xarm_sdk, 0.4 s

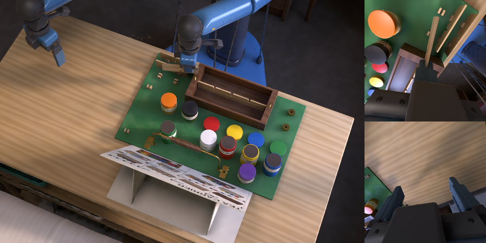R 602 -302 233, 0 0 -100, -20 -98 0, 94. L 388 72 125, -1 0 -100, -93 -37 1, 3. Base. Camera 1191 489 1614, -38 -21 -90, -48 88 0
right.set_servo_cartesian([602.0, -302.3, 233.3, 179.9, -0.1, -11.8])
right.set_gripper_position(850)
left.set_servo_cartesian([387.8, 71.8, 125.2, 179.5, -0.1, -68.3])
left.set_gripper_position(26)
base.move(0.0, 0.0, 0.0)

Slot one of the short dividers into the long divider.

right.set_servo_cartesian([602.0, -302.0, 233.4, 179.8, -0.1, -11.8])
left.set_servo_cartesian([362.7, 164.3, 128.4, 178.7, 1.6, -35.9])
left.set_gripper_position(4)
base.move(0.2, -0.1, 0.0)
